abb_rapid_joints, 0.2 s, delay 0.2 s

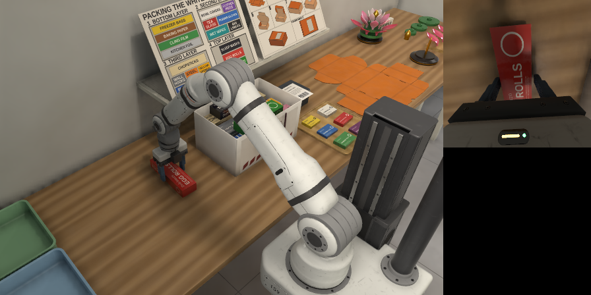R joints 88 49 91 0 41 5, 80 -594 27, 0 0 -100, -100 5 0, 72. Torso joints 481. Base. Camera 620 241 986, -52 -55 -65, -73 68 0
MoveAbsJ [88.1,48.7,90.7,0.0,40.8,4.7], vmax, fine, tool0;
g_MoveTo 71.8;
Set_torso [480.6];
Set_base [0.0,0.0,0.0];

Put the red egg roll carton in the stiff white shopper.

MoveAbsJ [88.1,48.7,90.7,0.0,40.9,4.7], vmax, fine, tool0;
g_MoveTo 53.3;
